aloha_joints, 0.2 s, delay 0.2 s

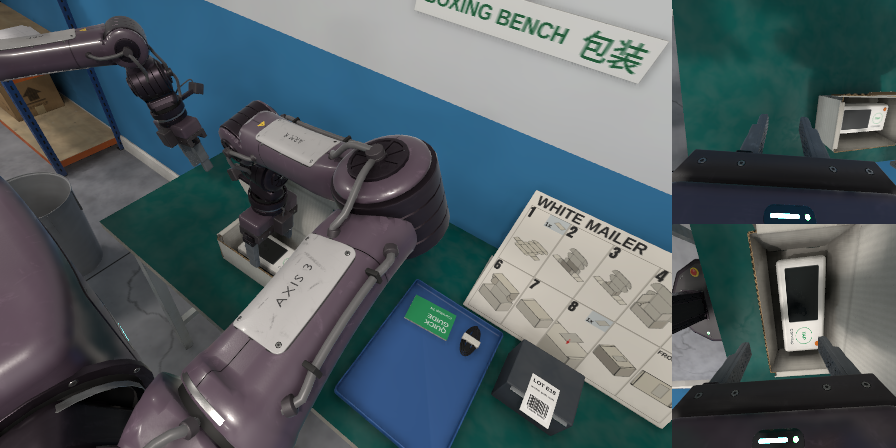R joints 105 -2 -111 87 -70 16 -98, 437 73 136, 0 0 -100, 99 12 0, 88. L joints 73 79 -71 104 -77 5 -60, 474 362 161, 19 -23 -95, 7 -96 25, 40. Torso joints 715. Base. Camera 137 -300 732, 55 40 -74, 66 -74 9
[1.282, 1.385, -1.247, 1.810, -1.343, 0.092, -1.047, 0.36, 1.839, -0.037, -1.930, 1.516, -1.216, 0.285, -1.702, 0.80, 0.715, 0.000, 0.000, 0.000]

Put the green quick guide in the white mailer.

[1.283, 1.385, -1.246, 1.812, -1.343, 0.092, -1.045, 0.36, 1.884, 0.172, -1.960, 1.725, -1.195, 0.252, -1.717, 0.83, 0.715, 0.000, 0.000, 0.000]
